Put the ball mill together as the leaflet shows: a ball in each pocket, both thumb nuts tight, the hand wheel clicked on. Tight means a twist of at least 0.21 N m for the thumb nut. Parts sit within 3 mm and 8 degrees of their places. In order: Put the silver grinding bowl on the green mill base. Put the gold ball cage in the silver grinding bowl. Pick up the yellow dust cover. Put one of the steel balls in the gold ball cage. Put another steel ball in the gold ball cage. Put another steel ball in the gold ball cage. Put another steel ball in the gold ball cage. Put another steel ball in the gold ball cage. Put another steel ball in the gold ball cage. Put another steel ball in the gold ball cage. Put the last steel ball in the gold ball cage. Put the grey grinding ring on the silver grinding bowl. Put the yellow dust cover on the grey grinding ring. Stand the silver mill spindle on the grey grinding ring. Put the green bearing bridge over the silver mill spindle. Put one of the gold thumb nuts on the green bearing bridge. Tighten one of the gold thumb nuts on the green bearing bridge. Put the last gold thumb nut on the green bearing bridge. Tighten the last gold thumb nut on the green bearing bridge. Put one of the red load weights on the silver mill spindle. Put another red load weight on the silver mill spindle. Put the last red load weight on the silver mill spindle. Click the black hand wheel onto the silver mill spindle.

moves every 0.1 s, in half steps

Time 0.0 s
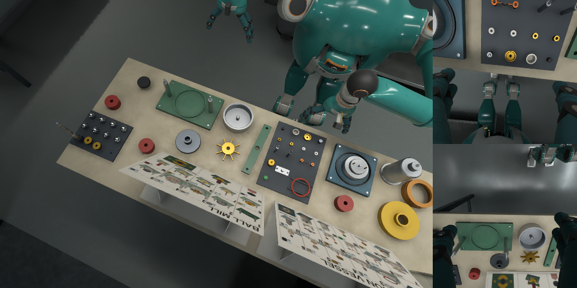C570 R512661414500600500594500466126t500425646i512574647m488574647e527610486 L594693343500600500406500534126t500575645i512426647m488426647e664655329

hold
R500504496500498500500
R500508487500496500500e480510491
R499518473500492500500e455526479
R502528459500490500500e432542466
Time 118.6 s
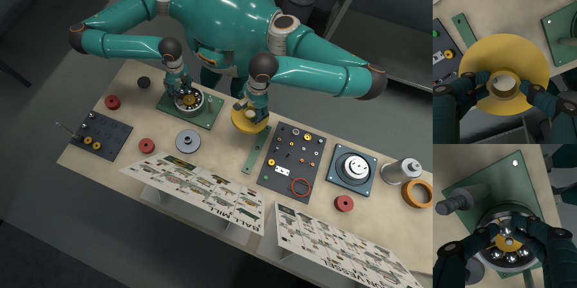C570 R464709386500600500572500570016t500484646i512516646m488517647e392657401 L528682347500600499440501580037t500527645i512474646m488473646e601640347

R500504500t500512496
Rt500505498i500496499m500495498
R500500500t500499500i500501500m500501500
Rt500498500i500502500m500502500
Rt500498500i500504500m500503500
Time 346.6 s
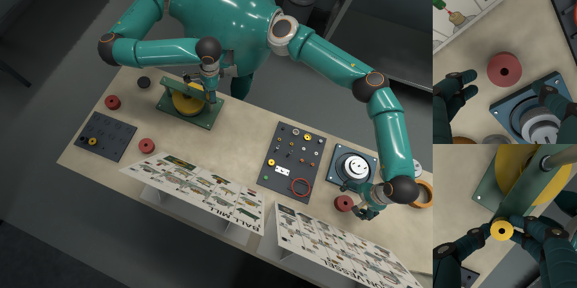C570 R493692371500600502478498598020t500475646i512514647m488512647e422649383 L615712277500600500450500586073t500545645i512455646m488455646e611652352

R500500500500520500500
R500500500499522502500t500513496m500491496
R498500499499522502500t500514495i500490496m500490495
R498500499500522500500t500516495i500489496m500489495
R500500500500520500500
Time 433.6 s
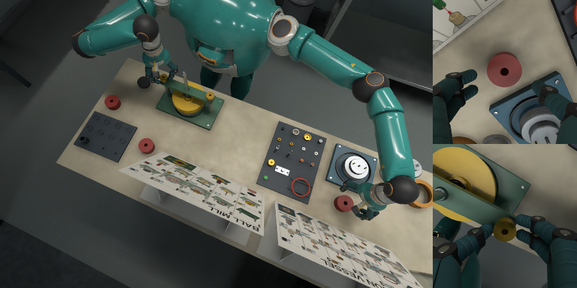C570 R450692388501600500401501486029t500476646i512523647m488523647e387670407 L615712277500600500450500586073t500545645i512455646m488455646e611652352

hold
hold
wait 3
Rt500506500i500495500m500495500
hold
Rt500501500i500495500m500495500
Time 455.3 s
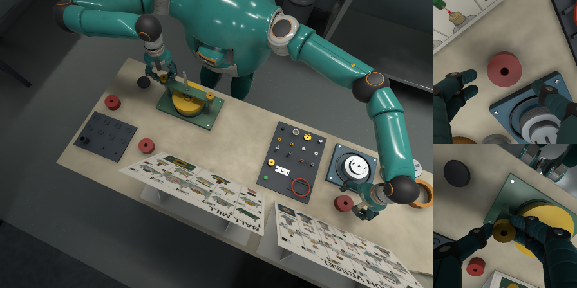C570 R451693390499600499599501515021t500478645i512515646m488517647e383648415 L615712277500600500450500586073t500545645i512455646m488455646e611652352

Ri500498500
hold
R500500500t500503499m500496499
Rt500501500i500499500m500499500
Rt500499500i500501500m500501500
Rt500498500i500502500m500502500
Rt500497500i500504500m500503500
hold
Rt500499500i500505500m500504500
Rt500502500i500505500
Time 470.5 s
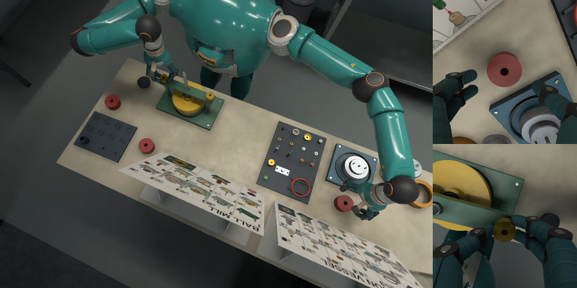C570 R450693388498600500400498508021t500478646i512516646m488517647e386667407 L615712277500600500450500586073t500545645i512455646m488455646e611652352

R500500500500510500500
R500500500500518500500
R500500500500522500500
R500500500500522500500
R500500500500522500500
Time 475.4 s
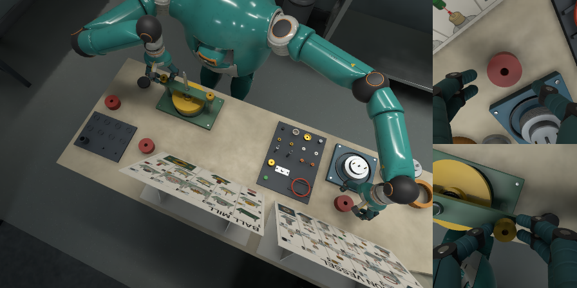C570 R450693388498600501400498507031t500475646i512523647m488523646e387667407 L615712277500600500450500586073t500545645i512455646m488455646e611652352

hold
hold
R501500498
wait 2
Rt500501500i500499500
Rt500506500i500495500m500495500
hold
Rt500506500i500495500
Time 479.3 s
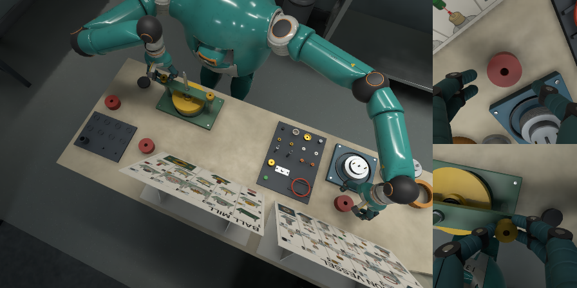C570 R450693388498600501402498521019t500481645i512517646m488519646e387667407 L615712277500600500450500586073t500545645i512455646m488455646e611652352

R498500499500522500500
R498500499498522499500
R500500500498522499500
R500500500500520500500
R500500500500520500500
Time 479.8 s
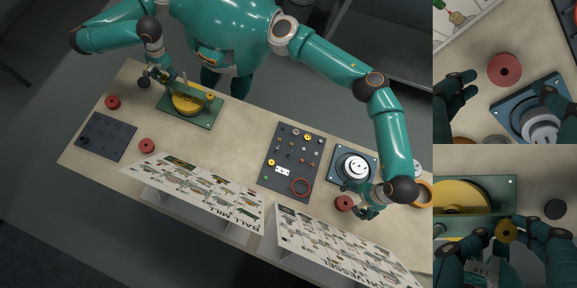C570 R450693388498600501408498539019t500481645i512517646m488519646e386665407 L615712277500600500450500586073t500545645i512455646m488455646e611652352

R500500500500522500500
R500500500500522500500
R500500500500522500500
R500500500498522499500
R500500500498522499500
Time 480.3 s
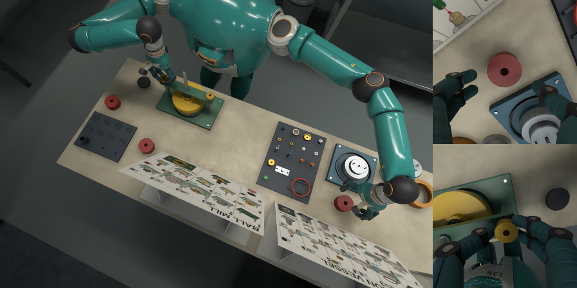C570 R450693388498600500417498556019t500482645i512517646m488519646e386664408 L615712277500600500450500586073t500545645i512455646m488455646e611652352

R500500500500522500500
R500500500500522500500
R500500500500522500500
R500500500500522500500
R500500500500522500500
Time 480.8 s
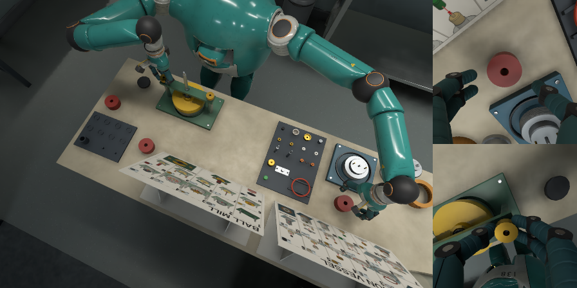C570 R450693388498600501432498573019t500482645i512517646m488519646e385663409 L615712277500600500450500586073t500545645i512455646m488455646e611652352

R500500500498520499500
R500500500498520499500
R500500500500522500500
R500500500500522500500
R500500500500520500500
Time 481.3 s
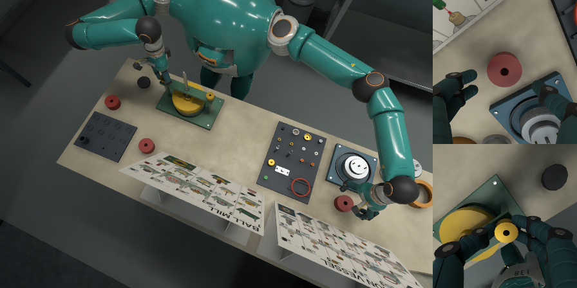C570 R450693389499600501446499584019t500482645i512517646m488519646e385661409 L615712277500600500450500586073t500545645i512455646m488455646e611652352

R500500500500512500500
hold
hold
R500500500498506499500
R500500500498532499500
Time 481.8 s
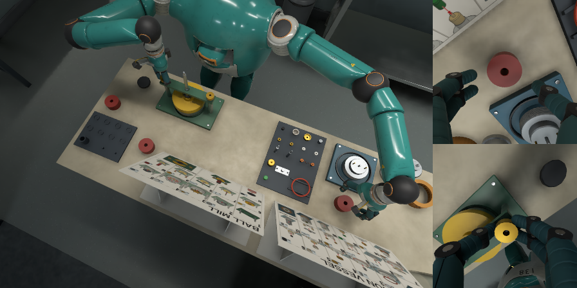C570 R450693389499600500454499589019t500482645i512517646m488519646e385661410 L615712277500600500450500586073t500545645i512455646m488455646e611652352

R500500500498556499500
R500500500500568500500
R499500502500570500500
R499500502498568499500
R499500502498570499500
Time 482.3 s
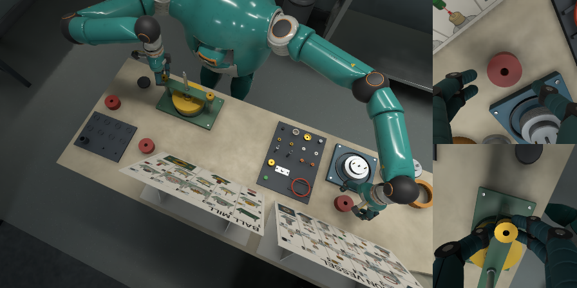C570 R450693389500600500515500599019t500481645i512517646m488519646e383657412 L615712277500600500450500586073t500545645i512455646m488455646e611652352

R500500500498570499500
R500500500500570500500
R500500500500570500500
R499500502498570499500
R499500502498570499500
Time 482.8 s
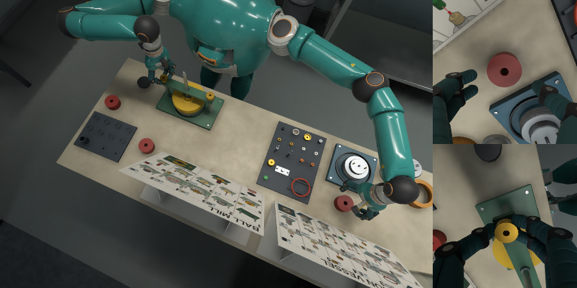C570 R450693389500600499571501570019t500481645i512516646m488519646e382653414 L615712277500600500450500586073t500545645i512455646m488455646e611652352

R500500500498566499500
R502500501500550500500
R503500499500534500500
R501500498500526500500i500493498m500487496
R499498497497524501500
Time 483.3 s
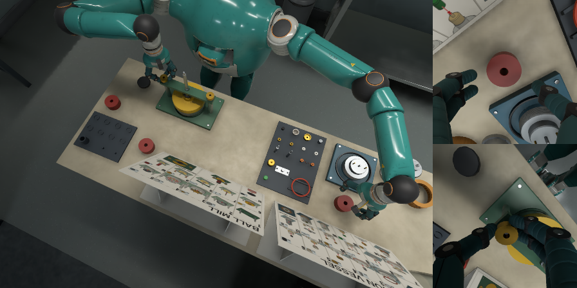C570 R450693390500600500592501539017t500482645i512513645m488520646e382651416 L615712277500600500450500586073t500545645i512455646m488455646e611652352

R499498497497524501500
R500500496498524499500
R499500497500524500500t500513495i500496498m500485495
R498500499500524500500
R499500497500522500500
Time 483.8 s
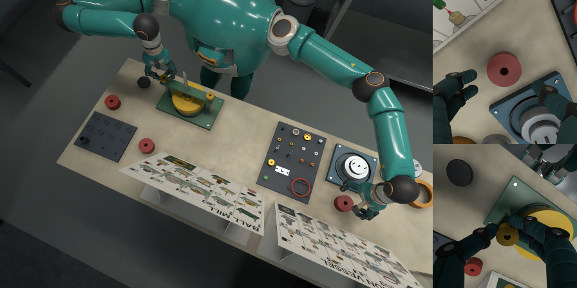C570 R450693391500600499598501521016t500483645i512512645m488522647e381650417 L615712277500600500450500586073t500545645i512455646m488455646e611652352

R499500497500514500500
R500500496i500498499m500485495
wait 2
R501500498500500500500t500509497i500499500m500488497
Rt500502499m500496499
Rt500499500i500501500m500501500
Rt500498500i500503500m500502500
Rt500497500i500504500m500503500
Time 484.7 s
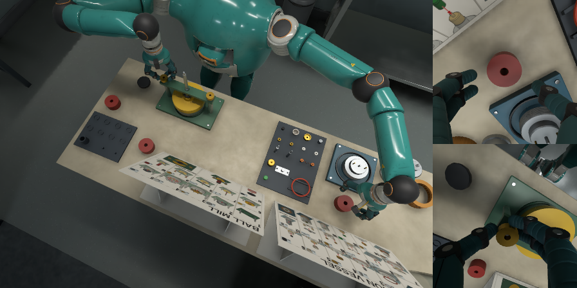C570 R450693391500600499599500515020t500481645i512513645m488524647e381649417 L615712277500600500450500586073t500545645i512455646m488455646e611652352

Rt500497500i500504500m500503500
Ri500503500m500503500
Ri500502500m500503500
hold
hold
Rm500501500
Rm500499500
hold
hold
Ri500499500
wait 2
R500500500500494500500
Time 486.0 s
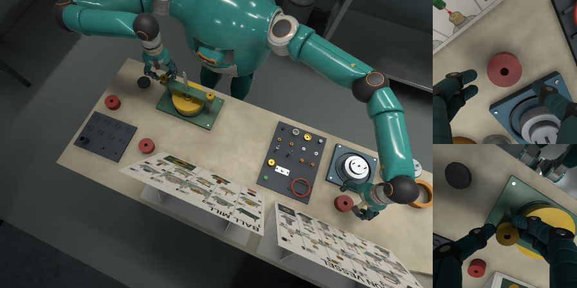C570 R450693391500600499599500515026t500479645i512516645m488527647e381649417 L615712277500600500450500586073t500545645i512455646m488455646e611652352

R500500500500472500500
R503500499500450500500t500499500i500504500
R503500499502440501500t500498500i500505501m500497500
R503500499502438501500i500505501
R504500500502438501500m500497500
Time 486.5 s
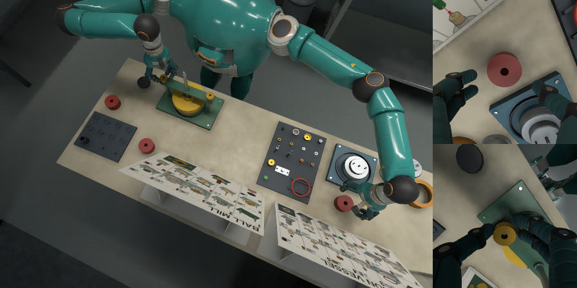C570 R450693391500600500583500555029t500477645i512520646m488525647e382652415 L615712277500600500450500586073t500545645i512455646m488455646e611652352

R504500500500442500500
R504500500500464500500i500501500
R503500499
Rt500502500
hold
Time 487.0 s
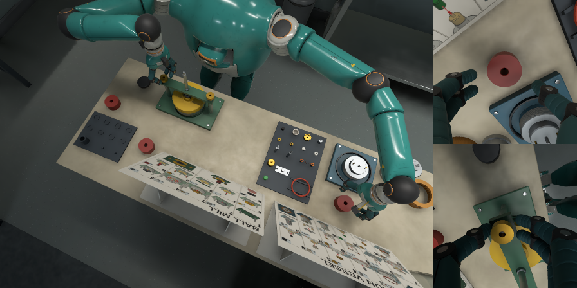C570 R450693391499600500565500576031t500475645i512522646m488523647e383654413 L615712277500600500450500586073t500545645i512455646m488455646e611652352

hold
Rt500503500
hold
R502502501
Rt500503499
hold
R502500501i500496500m500495500
Rt500501500
Ri500496500m500495500
R500500500i500496500m500498500
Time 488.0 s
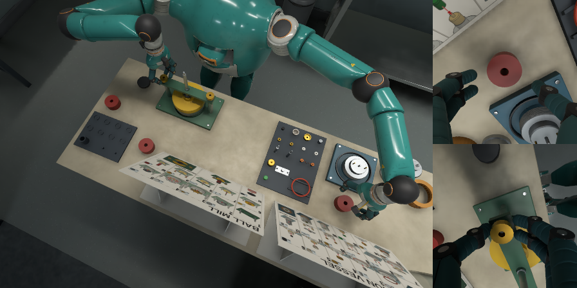C570 R451693391499600500566500575027t500475646i512518646m488520647e383654413 L615712277500600500450500586073t500545645i512455646m488455646e611652352

Ri500496501m500500499
Ri500496500m500500499
Ri500495500
Ri500494500
Rm500501500
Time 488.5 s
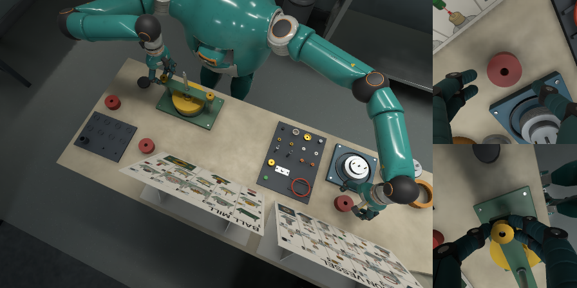C570 R450693391499600500566500575024t500475646i512512647m488520646e383654413 L615712277500600500450500586073t500545645i512455646m488455646e611652352

Ri500495500
Rt500504499i500498499m500499500
Rt500508498i500496498m500496500
Rt500509497i500495497m500495499
hold
hold
Rt500508498
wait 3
R500500500
hold
hold
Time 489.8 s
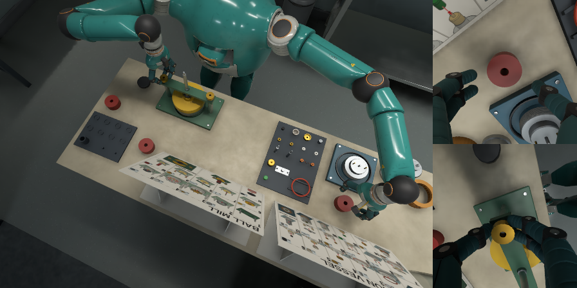C570 R450693390499600500566500575020t500477646i512511646m488517646e383654413 L615712277500600500450500586073t500545645i512455646m488455646e611652352

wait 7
R500500500500502500500
R500500500500510500500
R500500500500518500500
R500500500500520500500
R502500501500520500500
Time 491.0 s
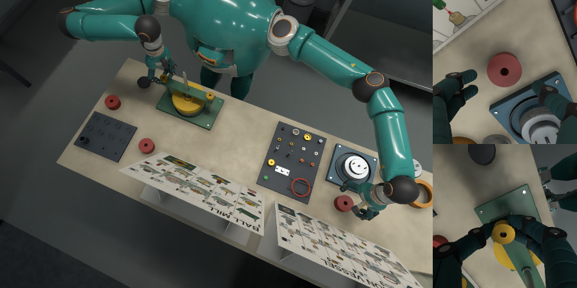C570 R450693390499600500572500569020t500477646i512511646m488518646e383653414 L615712277500600500450500586073t500545645i512455646m488455646e611652352

R502500501498522499500
R500498500498522499500
R500498500500522500500
R501500498500522500500
R500500500500496500500i500496499m500495499
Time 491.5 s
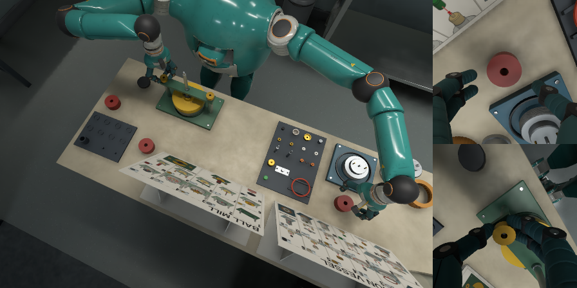C570 R450693391499600500585500552019t500478645i512510646m488518646e382652415 L615712277500600500450500586073t500545645i512455646m488455646e611652352

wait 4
R500500500t500504499i500497499m500496499
Rt500501500i500499500m500499500
Rt500499500i500501500m500501500
Rt500498500i500503500m500502500
Rt500497500i500504500m500504500
Rt500497500i500504500m500504500
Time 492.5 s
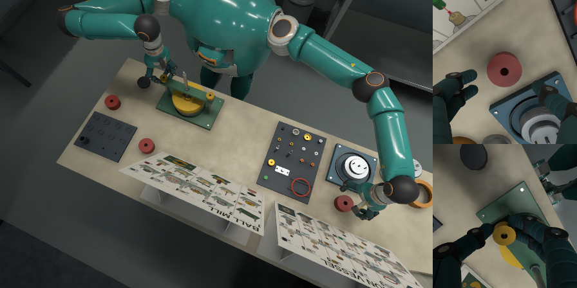C570 R450693391499600500582500557025t500475646i512513647m488521646e382653415 L615712277500600500450500586073t500545645i512455646m488455646e611652352

hold
Rt500501500
hold
Rm500501500
Rt500501500
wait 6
R500500500500496500500
R500500500500480500500
R503500499500464500500
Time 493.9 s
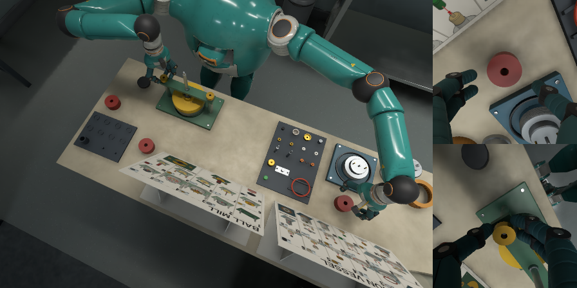C570 R450693391499600500578500562027t500476646i512515647m488523646e382653414 L615712277500600500450500586073t500545645i512455646m488455646e611652352

R503500499500462500500
R503500499500476500500m500499500
hold
R502500501t500501499
hold
R502500501
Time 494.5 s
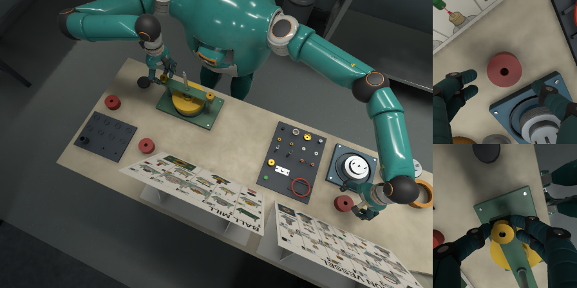C570 R450693391499600500566500575027t500475645i512515647m488523646e383654413 L615712277500600500450500586073t500545645i512455646m488455646e611652352

Rt500502499
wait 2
Rt500501500i500495500m500496500
Rt500499500
Ri500495500m500496500
Ri500500499m500496500
Ri500500499m500496500
